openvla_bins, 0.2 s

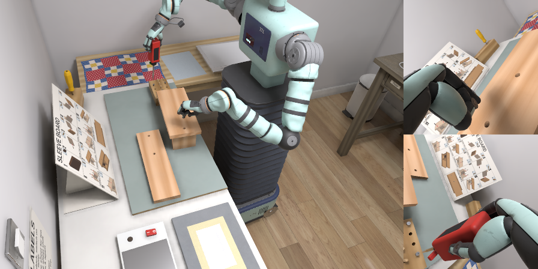R -218 -387 1422, -15 66 73, -69 46 -56, 34, tips 19 13 104, 15 61 105, 2 59 105. L -70 -71 1258, -36 56 75, 92 36 17, 0, tips 18 -37 68, 14 -40 104, 5 -37 62. Base. Camera 1867, 5 -71 -70

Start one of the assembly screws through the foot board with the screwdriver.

126 129 130 126 130 126 61 128 128 128 128 128 128 128 128 128 128 128 128 128 128 128 0 128 128 128 128 128 128 128 128 128 128 128 128
